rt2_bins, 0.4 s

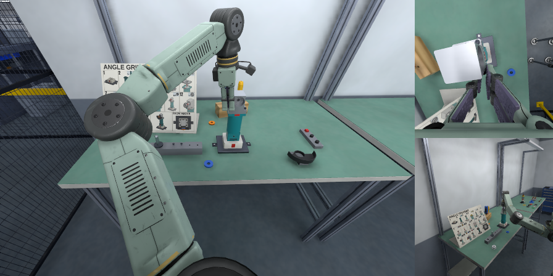R 766 11 221, 11 -10 -99, -99 3 -11, 8. Base. Head 9 39. Camera 241 13 482, 77 12 -63, 15 -99 0

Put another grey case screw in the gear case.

0 128 128 127 128 128 128 229 128 128 128 128 128
